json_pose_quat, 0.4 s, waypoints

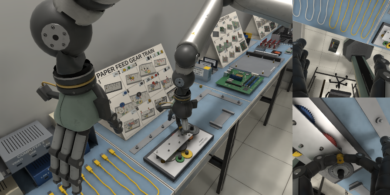R 453 -70 852, 0 0 -100, 64 -77 0, 9, tips 0 -16 128, 23 80 145, 0 11 130, -23 79 145. L 474 341 1120, 0 0 -100, 0 -100 0, 126, tips 0 76 145, 23 -74 147, 0 -74 147, -23 -74 147. Base. Camera 233 533 1426, 44 -71 -55, -87 -49 -5
{"right": {"position": [0.453, -0.070, 0.852], "rotation": [0.001, 0.940, 0.342, 0.001], "gripper": 0.009, "thumb": [0.000, -0.016, 0.128], "index": [0.023, 0.080, 0.145], "middle": [0.000, 0.011, 0.130], "ring": [-0.023, 0.079, 0.145]}, "left": {"position": [0.474, 0.341, 1.120], "rotation": [0.001, 1.000, 0.000, -0.001], "gripper": 0.126, "thumb": [0.000, 0.076, 0.145], "index": [0.023, -0.074, 0.147], "middle": [0.000, -0.074, 0.147], "ring": [-0.023, -0.074, 0.147]}, "base": [0.000, 0.000, 0.000]}

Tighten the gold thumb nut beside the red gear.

{"right": {"position": [0.452, -0.070, 0.852], "rotation": [0.002, 0.950, 0.311, -0.001], "gripper": 0.000, "thumb": [0.000, -0.009, 0.125], "index": [0.023, 0.078, 0.145], "middle": [0.000, 0.001, 0.125], "ring": [-0.023, 0.076, 0.146]}, "left": {"rotation": [0.000, 1.000, 0.000, 0.000]}}
